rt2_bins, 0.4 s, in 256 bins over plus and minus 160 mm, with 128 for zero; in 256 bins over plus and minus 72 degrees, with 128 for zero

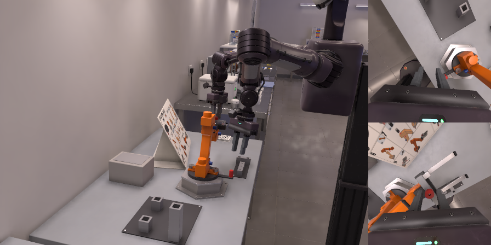R 532 -126 1063, 0 3 -100, -41 -91 -3, 35. L 338 224 1043, 9 15 -98, 87 -50 0, 32. Base. Camera 98 1473 1525, 34 -90 -29, -93 -36 4

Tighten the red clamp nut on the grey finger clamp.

0 128 128 128 128 127 152 174 128 128 128 128 128 128 181 128 128 128
